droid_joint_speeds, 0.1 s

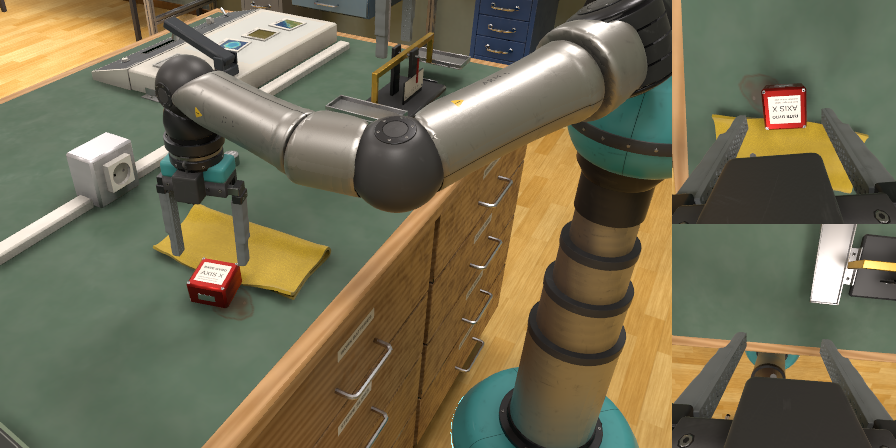R joints 100 26 -84 99 -79 99 -106, 388 -36 225, 0 0 -100, 0 -100 0, 80. L joints 61 65 -56 79 77 -94 117, 424 415 78, 0 0 -100, 96 29 0, 80. Torso joints 259. Camera -73 922 602, 42 -70 -57, -86 -51 0

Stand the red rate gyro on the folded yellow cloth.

[0.00, 0.00, 0.00, 0.00, 0.00, 0.00, 0.00, 0.00, -0.09, -0.03, -0.02, -0.04, -0.02, 0.11, -0.08, 0.00, 0.000]
